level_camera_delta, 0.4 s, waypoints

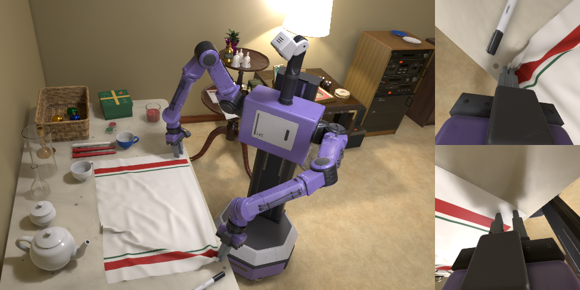R -77 1103 1386, 20 97 -11, 46 0 89, 24. L 129 1091 792, -27 92 -30, -79 -3 61, 2. Camera 1119, 6 60 80, 99 -10 0

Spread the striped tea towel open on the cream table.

R484503515500500500500 L495501506500502499498
